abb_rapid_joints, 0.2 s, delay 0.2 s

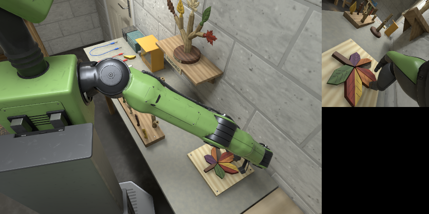R joints -53 56 36 60 36, 23 -638 78, 9 -14 -99, 95 32 4, 21, tips 15 22 125, 15 72 125, 6 43 74, -10 41 66. Torso joints 908. Base. Camera -369 -222 986, 63 -12 -77, -18 -98 0
MoveAbsJ [-53.1,56.3,35.5,60.1,35.9], vmax, fine, tool0;
g_MoveTo 20.6;
Set_thumb [14.7,21.8,124.6];
Set_index [15.3,71.8,125.3];
Set_middle [6.0,43.0,74.5];
Set_ring [-10.4,40.7,65.8];
Set_torso [907.7];
Set_base [0.0,0.0,0.0];

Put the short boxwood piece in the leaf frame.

MoveAbsJ [-59.5,64.4,49.3,51.4,41.5], vmax, fine, tool0;
g_MoveTo 23.4;
Set_thumb [14.7,20.1,124.6];
Set_index [15.2,73.3,125.3];
Set_middle [6.0,43.1,74.7];
Set_ring [-10.1,40.9,65.2];
Set_torso [908.6];
